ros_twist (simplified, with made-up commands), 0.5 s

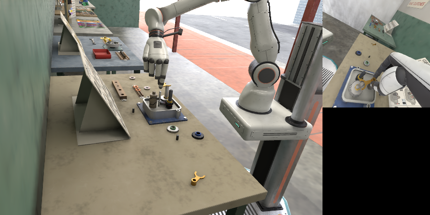R 528 -32 149, -4 0 -100, 9 100 0, 2, tips 22 50 176, 23 83 178, 9 65 89, -14 61 79, -31 59 72. Base. Camera 728 958 534, -19 -87 -45, -98 17 9

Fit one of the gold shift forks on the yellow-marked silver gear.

twist: {linear: {x: 0.003, y: 0.007, z: -0.008}, angular: {x: 0.05, y: 0.05, z: 0.02}}
gripper: {position: 0.000}
thumb: {thumb_x: 0.000, thumb_y: 0.000, thumb_z: 0.000}
index: {index_x: 0.000, index_y: 0.000, index_z: 0.000}
middle: {middle_x: 0.000, middle_y: 0.000, middle_z: 0.000}
ring: {ring_x: 0.000, ring_y: 0.000, ring_z: 0.000}
little: {little_x: 0.000, little_y: 0.000, little_z: 0.000}
cmd_vel: {linear: {x: 0.000, y: 0.000}, angular: {z: 0.000}}
